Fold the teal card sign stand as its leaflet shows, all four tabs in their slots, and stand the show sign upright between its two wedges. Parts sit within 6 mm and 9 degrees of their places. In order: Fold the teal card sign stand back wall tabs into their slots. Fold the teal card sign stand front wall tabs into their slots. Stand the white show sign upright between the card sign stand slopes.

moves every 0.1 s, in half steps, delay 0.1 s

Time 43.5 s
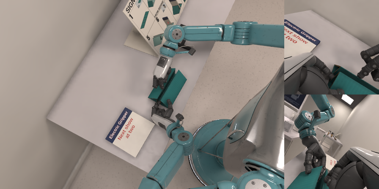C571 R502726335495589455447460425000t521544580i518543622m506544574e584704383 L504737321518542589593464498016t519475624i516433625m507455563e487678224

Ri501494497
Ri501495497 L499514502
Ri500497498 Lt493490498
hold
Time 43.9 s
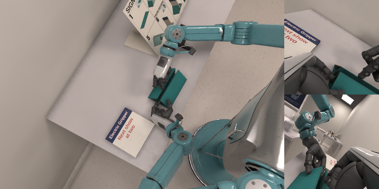C571 R502726335495589456447460425000t521544580i518543623m506544574e584704383 L504737321518542589593464498016t520476624i516434625m507455563e487678224

hold
L500512500
L502510501t494492499i500502500
Ri501495498 L503508500t497497500i500501500
L502504497t500501500i500500499
Ri501494497 L497498488t500502500i500499500
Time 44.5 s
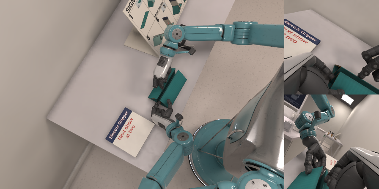C571 R502726335496589455447460425000t521544580i518544623m506544574e584704383 L504737321518542589593464498017t520476624i516433625m507455563e487678224

Ri501493497 L488492476t500502500i500499500
Ri501492496 L475482467500506500500t500503500i500499500
R503522502 L463476465500512500500t499506500i500493500m500501504
R503504502 L453472473500522500500t497505500i499493500m500500506
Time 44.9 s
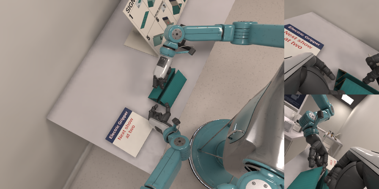C571 R502726335496589455447460425000t521544580i518543622m506544574e584704383 L500734316520543588593464496020t520479624i516431625m507455563e487675218

R503482502i502492496 L446466485500530500500t497503500i499494500m500500506e502430457
R500472500501504498500 L442462492500534500500t497501500i499497500m500500506e499426474
R495474496501510498500i499506503 L442462492500536500500m500501505e500434483
R488482493501518496500i498510505 L445468487496536502500m499501504e500442490
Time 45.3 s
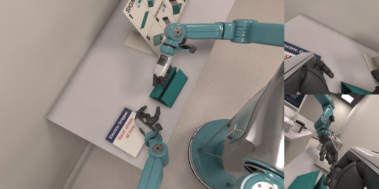C571 R502723335496590457445462426000t521544580i519536619m506544574e584703384 L490727312538543582590464477027t516483624i515424625m507456571e488661208

R480480490500526493500i498510505 L447472481494532505500t499500500e500450497
R475482487502532491500 L451480471490528510500
R474488485502536491500 L456490462485524516500
R473498483502538491500 L459496455482522521500
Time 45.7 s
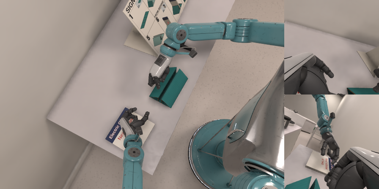C571 R498719333493591459429466438000t521544580i517547624m506544574e584702385 L480722307553549569585467459027t515483624i515424625m506457574e488651206

R470506483502538491500 L460498453481520523500e505466496
R469508482502536491500 L460500453481520523500e507478490
R469508482502536491500 L460500453479520525500t500502500i500498500e510486483
R469508482502536491500 L461502451479520525500e509492484
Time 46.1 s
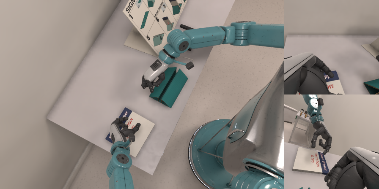C571 R491720330488592462413472459000t521544580i517547624m506544574e582703382 L471722296552567553583475450027t515483624i515424625m506457574e490644204

R469508485502538491500 L460498453481518523500e510500483
R470508483502538491500 L461500451481520523500e511510478
R469508482502536491500 L461500451479520525500e512516477
R467510483502536491500 L461502451479520525500e511518478
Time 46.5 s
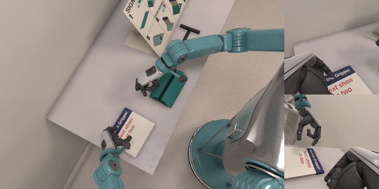C571 R485721326485593467404479484000t521544580i517547624m506544574e579705376 L463723285545582536579481442030t515485624i515422625m506457574e492644200

R467508483502538491500e472500457 L462500454481518523500e509514484
R470508483502538491500 L463502455482518521500e507514488
R469506482502536491500e468486459 L467506458482518521500e506512492
R470510483502536491500e467480468 L473522470485514516500e500516500
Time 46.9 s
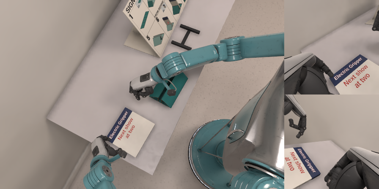C571 R478723323483594471402486510000t521544580i517547624m506544574e572706367 L454723275535592518573485434030t515485624i515422625m506457574e494647196

R469508485503534492500e466472472 L479532485492508511500e494516508
R474524488502526494500e471478481 L487544498495504506500e490522513
R478534493501518496500e480480490 L489548504
R484544498501510498500e488486499 L495542506
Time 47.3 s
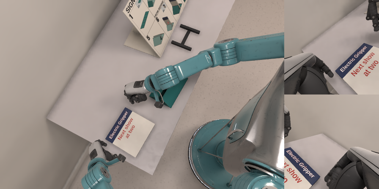C571 R472727320483596476405491531000t521544580i517547624m506544574e566701361 L450731272529595510571486431030t515485624i515422625m506457574e493651197

R487548500e492490504 L496528505
R492542501500500500500e495494506 L498514503
R494530501e496494505
R497516500e498496503 L500500500
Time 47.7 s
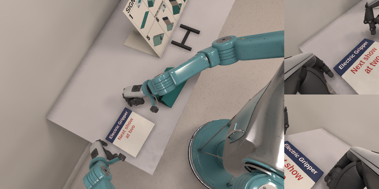C571 R470736320483596477406491534000t521544580i517547624m506544574e564699361 L449736273529595511571486431030t515485624i515422625m506457574e492653200

hold
hold
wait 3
L502500501
hold
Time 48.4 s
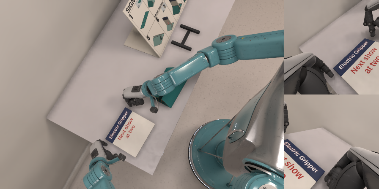C571 R469737320483596477406491534000t521544580i517547624m506544574e563698361 L449736272528595511571487431030t515485624i515422625m506457574e492653200

hold
R498506499 L502504501
R500512497e496496502 L502510504
R499518494e494492501 L504516508
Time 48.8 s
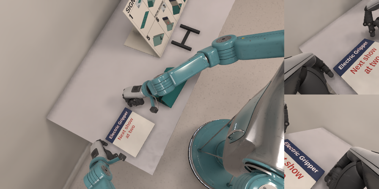C571 R469737320483596477406491534000t521544580i517547624m506544574e563698361 L450736273528595511571487431030t515485624i515422625m506457574e492653200

R496518495e493492500 L506518509500502500500
R494510491e491492496 L507514510
R494504488e489490494 L507506510
R494504488i500502501e491488496 L507504510
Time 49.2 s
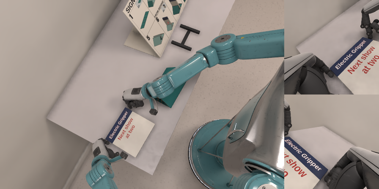C571 R469740319483596477406491534000t521544580i517546624m506544574e562697361 L450739274528595511570487430030t515485624i515423625m506457574e491654202

R496504492e491490498 L506504509i500498501
Ri499503501e494494498
Ri499504501 Li501497501
Lm500499501
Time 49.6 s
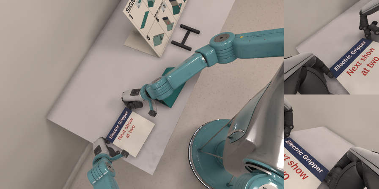C571 R468740318483596478406491534000t521544580i518545624m506544574e561694361 L451739276528595511571487431029t515485624i514424625m506457573e490654202

Ri499505502 Li502496501
R498502493i499504502 Li502495501
R498496493499500502500i499505502 L506500505501502498500
R499488494502500504500i499506502e495492506 L506492505502502501500
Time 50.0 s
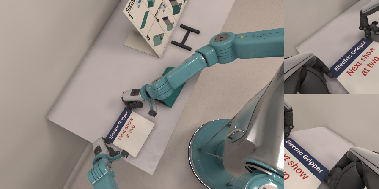C571 R468740318483596478406491534000t521544580i518546624m506544574e561694361 L451739275528596511571487431029t515485624i514424625m506457574e490654202

R500470493503500510500e494484515 L508474506505502506500i502495500
R503452492506500515500e500490517 L510456507509502512500i503496500e521500465
R510434497510498520500 L514440511511502518500
R516422502512498524500 L520430517515502524500
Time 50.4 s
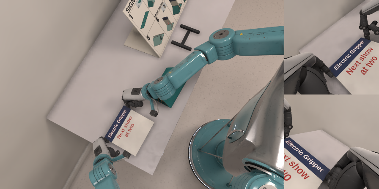C571 R468735319477596481407485534000t521544580i517550625m506544574e560693364 L451734276523596513572493431031t515485624i514421625m506456574e493653198

R525416516514498525500i500501500 L531422533517502525500i503499500
R534418528514498525500i500499500 L542426544517504525500
R543426542514498525500i500501500 L553434556517504525500
R552436551512498524500i500497499e542492568 L558442566516504522500
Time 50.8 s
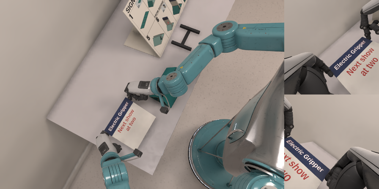C571 R473719323462592491411466531000t521544580i517550625m506544574e564692373 L456719280506597523571512431031t515485624i515421625m506456574e499652190

R557444557511498523500i500499500e549492571 L564450572515504521500i502499501
R559450561512498521500i500499500e558492570 L566456576513504520500
R562456564510498520500i500499500e566494566 L569462578513504520500
R564460565510498520500i500502501e574492565 L570466580515504521500
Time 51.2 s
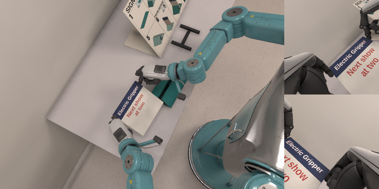C571 R484707337447585499418449527000t521544580i517547624m506544574e574691388 L467709294490594531568529433031t515485624i515421626m506456574e498654192

R564466568511498523500e584492562 L570470580515504521500i502499500
R566470569512500524500e592490558 L570474580515504521500
R563476566514500525500i500503501 L567482577515504524500
R559482561514498525500 L562488571517504525500e467536592
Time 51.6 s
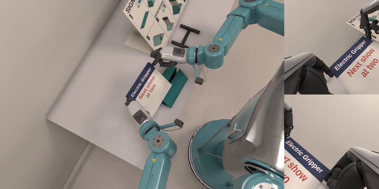C571 R497699352435576506427435522000t521544580i517547624m506544574e592689401 L479702309477589540562545436031t515485624i515422626m506456574e490657204

R548490550514498525500 L550494560517504525500i502499500e477538582
R537496537513498522500i499502501 L538500546513504522500e487538565
R525500521510498517500 L526504529510502517500e493532542
R513500510506498512500 L515504516509502512500e498522526
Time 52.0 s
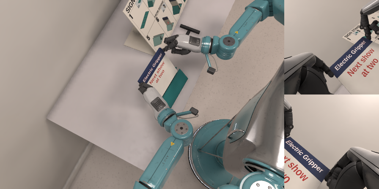C571 R507697364423563513439422515000t521544580i517548625m506544574e610688407 L489701322463579549553561441031t515485624i516422625m506456574e484665220

R504500501i500501500 L508502509e500510510
Ri500502501
hold
Ri499504501 Li501498500
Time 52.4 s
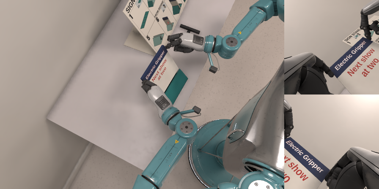C571 R509697366420558514443419512000t521544580i517549625m506544574e614688408 L490701323459575552549566444031t515485624i516422625m506456574e484667223

Ri500501500
Ri500501500
Ri500499500
Ri500499500
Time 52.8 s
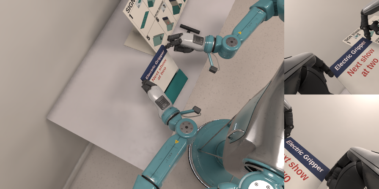C571 R509697366420558514443419512000t521544580i517550625m506544574e614688408 L490701323459575552549566444031t515485624i516422625m506456574e484667223

hold
Ri500499499
Li501498500
Ri500498499
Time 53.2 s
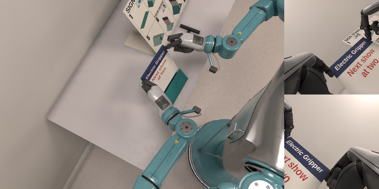C571 R509697366420559514443419512000t521544580i517547624m506544574e614688408 L490701323459575552549566444031t515485624i515422625m506456574e484667223

Ri500500501 Li500498501
Ri500502501
R501500498i500501500 L505502506
R505504504502498501500i500499500 L510506510i501500500
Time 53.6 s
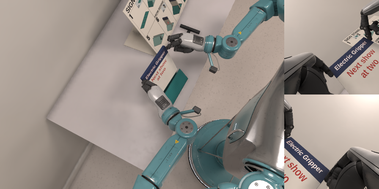C571 R509697366420559514443419512000t521544580i518546624m506544574e614688408 L490701324459575552549566443032t515485624i515421626m506456574e484667223

R505506506i499500500 L512510511500500500500
R504510505i500499500 L510512510i502500500
R500510503i500501500 L504510508
R493508502i500500499 L497508508i502500500
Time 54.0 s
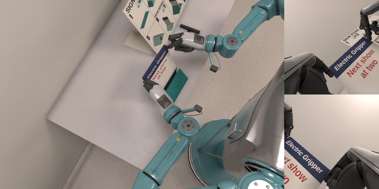C571 R510698367420558514443419512000t521544580i518545624m506544574e616688408 L492703325459575552550566444031t515485624i515421626m506456574e484670226

R490506503i500501500 L494508508
R492504501500500503500 L494506508500502503500
R501502496506500509500i499504501 L503504502506502509500
R514498488510498517500i499505501 L514504495510502517500
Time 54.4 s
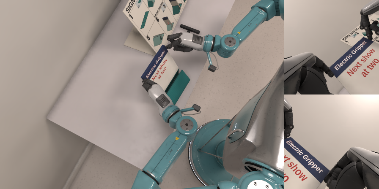C571 R509700368420558515443418511000t521544580i518544623m506544574e616688407 L490704326458575552549567444031t515485624i515422625m506456574e484670226

R523498482512498524500i499506501 L522504491512500524500e506528505
R526498482515500526500i499503501 L524504491515500526500e508532509
R526500482517500527500i499504501 L526506489517502527500e511536506
R525504479516498529500 L526508489516502529500e512538504
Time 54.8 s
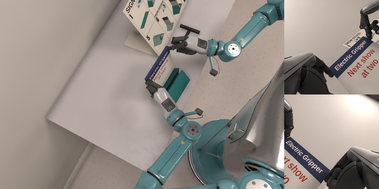C571 R512699366412544519456410504000t521544580i518546624m506544574e620692405 L493705325448563557539578450031t515485624i515422625m506456574e486676227

R525506479515498526500 L523508489515502526500e512534507
R521504481513498522500i499504501 L522508491513502522500e511526506
R514502488508500516500i499505501 L515506496508502516500i501499500
R506500492
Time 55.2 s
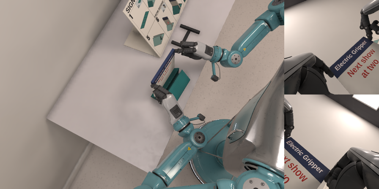C571 R518700363406524522474404493000t521544580i518546624m506544574e623697402 L497706322437544564522589460031t515485624i515422625m506456574e489684227

L503500502i500498500
Ri499506501
hold
Ri499506502
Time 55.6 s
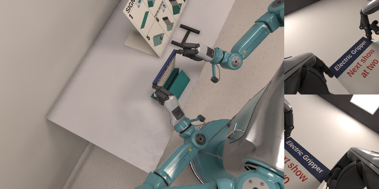C571 R518700363405522523476403492000t521544580i517546624m506544574e623697402 L498706322437543564521590461031t515485624i515422625m506456574e489684228

Ri499507502
R500492497 L503492502i502498500
R500482497i499504501 L502484504500502500500
R500472497500502500500 L499472504498504499500
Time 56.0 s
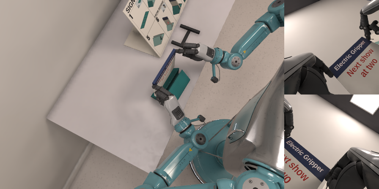C571 R518699363405522523476403492000t521544580i517550625m506544574e623697402 L498706322437543564521590461031t515485624i514422625m506456574e489684227

R498466496498502496500i500503501 L498466506497504498500i502498501
R494472498493502490500i500502501 L498472506493504490500
R492484501489500482500e490486510 L497484508489504482500
R489494502485500476500i500501500e489484512 L496490509485502476500e487468500
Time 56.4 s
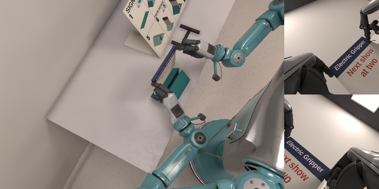C571 R518694363407526524472404495000t521544580i517550625m506544574e623696403 L497700322439547564524588458031t515485624i515422625m506456574e488680226

R486500502483500473500e487484510 L496496509482502474500e488464503
R485502504481498471500e484482511 L496496509480502473500
R485502504483498473500i500499500e483480513 L494498508481502471500
R485502504483498473500e480478513 L494496508481502471500
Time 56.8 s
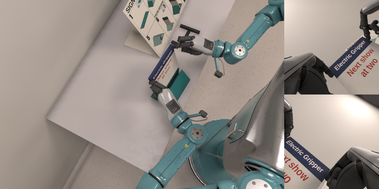C571 R516695364413545521455411506000t521544580i517550625m506544574e621692405 L496700323450564558539577449031t515485624i515422626m506456574e485674226

R485500504481500471500i500498500 L493496510481502471500
R488500503483500475500i500501500 L496496509485504476500i502499500
R490500500487498483500i500501500 L497496508489502482500
R495500496493498490500i500501500 L501496506493502490500
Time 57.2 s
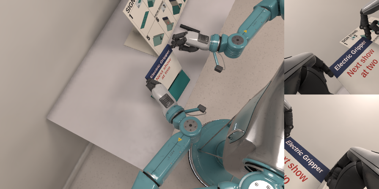C571 R513696366424563514439423516000t521544580i517547624m506544574e617688408 L494700324464579550552561441031t515485624i515422626m506456574e484667225

R498498496i500501501
Ri500501500
hold
L503500502
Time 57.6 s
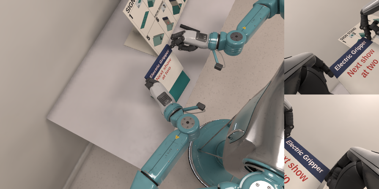C571 R513696366427567512435426518000t521544580i517547624m506544574e616686409 L494700324468582547555557439031t515485624i515422625m506456574e483665225

R495504496 L502504504
R494510498 L498512506
R494514498i500499500 L497516508
R495516496 L499516504
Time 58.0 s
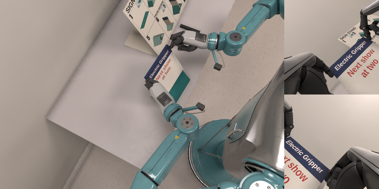C571 R513697367427567512435426518000t521544580i517547624m506544574e616687408 L494701324467582547555557439031t515485624i515422625m506456574e483666225

R494512498i501497499 L499514504
R491508498 L497510508
R489506502i501497499 L496508509i501498500
R492506501i500497499 L496506509
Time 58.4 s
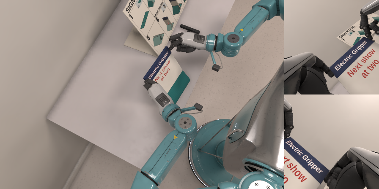C571 R511700367427567512435426518000t521544580i518544622m506544574e616688408 L492704325467582547555557439031t515485624i515422625m506456574e484667225

R495502496500498503500i500497499 L500502507502502501500
R499500494502500504500 L503500502502502504500
R502498494
L504500501
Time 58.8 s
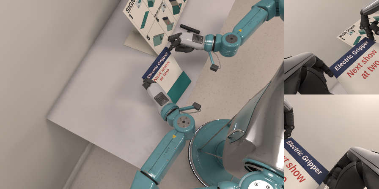C571 R510701368426566513436425518000t521544580i519539621m506544574e616689407 L492705326467581548554558439031t515485624i515421625m506456574e484668225

R498498496499498502500i500501500
Ri500502501
hold
Ri499503501
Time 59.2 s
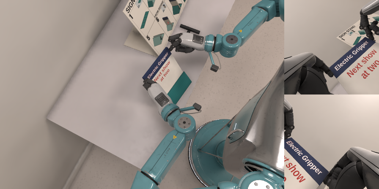C571 R511701367426566512436425517000t521544580i519539621m506544574e616689407 L492705326466581548554558439031t515485624i515421625m506456574e484668225

R505494494505500506500 L506498502504504505500e500498500
R511490488510502513500i499503501 L510498500510506510500i502499501
R517488483514504518500e504518491 L514498495517506517500
R521488478518504523500 L517500490519506524500i502500501
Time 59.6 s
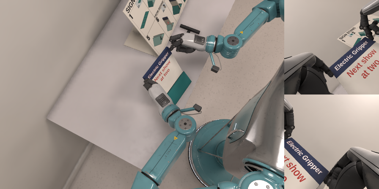C571 R512700367423562515439422515000t521544580i519540621m506544574e617690407 L492705326464578551551562441031t515485624i515421625m506456574e484669225

R526490475520502527500 L524502488520504527500
R529494474520500527500i500501501 L528504486520502527500i501500500
R530500473520500527500 L529508484520502527500e513538500
R529504474519500529500 L529510484520502527500e513534502
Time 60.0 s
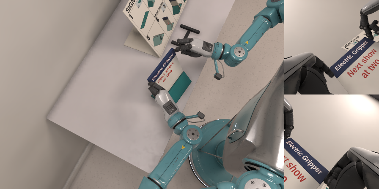C571 R517698363415546524454411505000t521544580i518541621m506544574e620695404 L496704323452563561538578450031t515485624i515422626m506456574e487677222

R526506475517498525500 L527512487517502525500
R523504479515498521500 L523510489515502521500i501498500
R514502485509498514500i499502501 L515506496508502513500
L507502500504502505500
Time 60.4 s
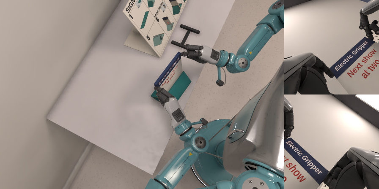C571 R523698359408527529470405493000t521544580i519540621m506544574e624699401 L500706320443546568523589460031t515485624i515423626m506456574e490684222

Ri499503501
hold
Ri499503501
Li502498500
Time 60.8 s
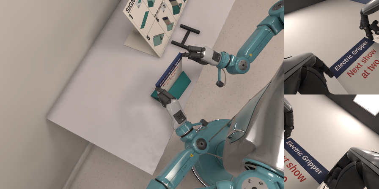C571 R523698359407524529472404492000t521544580i518541622m506544574e624699400 L501706320442544569522590461031t515485624i515422625m506456574e490685222

Ri499503501
hold
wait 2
R504504495502500504500 L506504502502502504500
R508510493504500508500i499501501 L509512502504502508500
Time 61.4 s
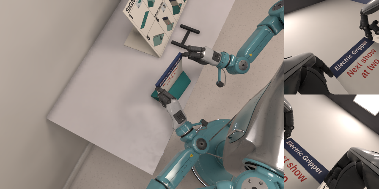C571 R523698359407524529472404492000t521544580i518543622m506544574e624699400 L501706320442544569522590461031t515485624i515422625m506456574e490685222

R512520491506500509500 L512522501504504511500
R513526490507500510500i499500500 L513528500506504512500
R510530487507500510500i499502500 L511530498506502512500
R506528489506500509500 L511530498504502508500
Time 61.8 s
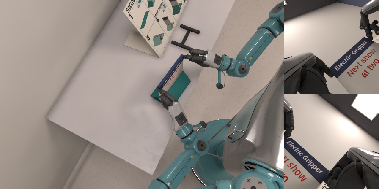C571 R526702358406518530478403488000t521544580i518543623m506544574e625701399 L502710319440537571515592465031t515485624i515421625m506456574e492688223

R503524492i499505501 L508524499502502504500e503512512
R502516494500498503500 L506518502500502503500
Ri499504502
R498502496i498505502
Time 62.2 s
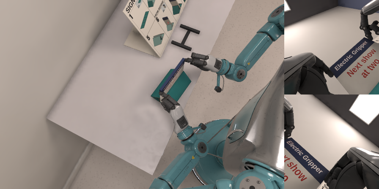C571 R527707357406513531482403485000t521544580i518544622m506544574e625704397 L503715318439533572512594467031t515485624i515422625m506456574e493691225

Ri500499500 L505500504
Ri499500500
hold
Ri500499500
